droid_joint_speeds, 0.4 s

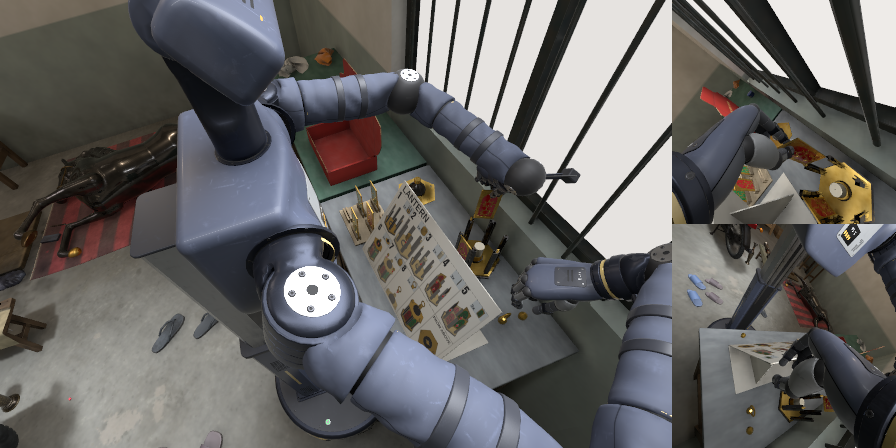R joints 73 54 -77 91 120 -98 -104, 439 -246 1124, -2 7 -100, -79 61 6, 7, tips 15 31 125, 16 62 125, 6 43 74, -10 40 66, -21 39 60. L joints 81 3 -101 69 56 -109 135, 585 66 1061, 3 11 -99, -36 -93 -12, 0, tips 16 -39 124, 17 -52 126, 7 -45 63, -10 -43 55, -22 -42 51. Torso joints 874. Base. Camera 107 -386 1733, 7 60 -79, 95 -29 -14

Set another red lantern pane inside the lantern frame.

[0.00, 0.00, 0.00, 0.01, 0.00, 0.00, 0.00, 0.93, 0.000, 0.000, 0.000, 0.000, 0.000, 0.000, 0.000, 0.000, 0.000, 0.000, 0.000, 0.000, 0.000, 0.000, 0.000, -0.07, -0.03, -0.03, -0.07, -0.05, 0.06, 0.00, 1.00, 0.000, 0.000, 0.000, 0.000, 0.000, 0.000, 0.000, 0.000, 0.000, 0.000, 0.000, 0.000, 0.000, 0.000, 0.000, 0.000, 0.000, 0.000, 0.000]
